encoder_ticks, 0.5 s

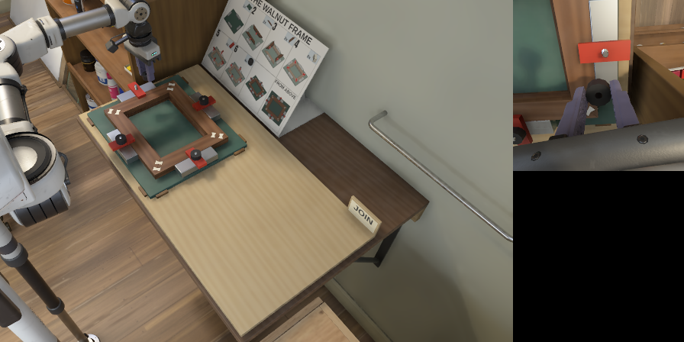R joints -87 101 94 85 79 87 -10, 654 401 109, 1 1 -100, -20 98 0, 29. Torso joints 687. Base. Camera 260 -658 1028, 39 49 -78, 82 -58 5
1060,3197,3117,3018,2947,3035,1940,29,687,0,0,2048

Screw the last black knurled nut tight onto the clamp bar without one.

998,3195,3138,3073,2950,3009,1770,19,687,0,0,2048
